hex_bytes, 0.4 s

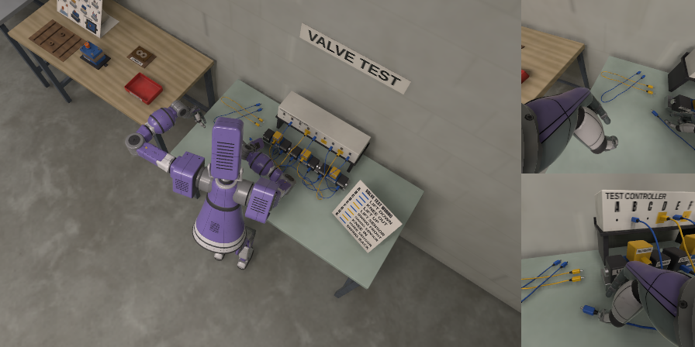R 10 2138 1168, -22 84 50, 92 0 40, 14, tips 15 27 124, 15 68 125, 7 43 74, -10 40 66. L -275 1955 1183, 49 79 -37, 0 -42 -91, 14, tips 15 -26 124, 15 -68 125, 6 -44 74, -10 -40 66. Base. Camera 2198, 2 91 41, 100 -2 0

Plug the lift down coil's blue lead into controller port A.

82480E844800800800DB1800800800800800800800800800800800800800800800800800800D9E800800800800800800800800800800800800800800800
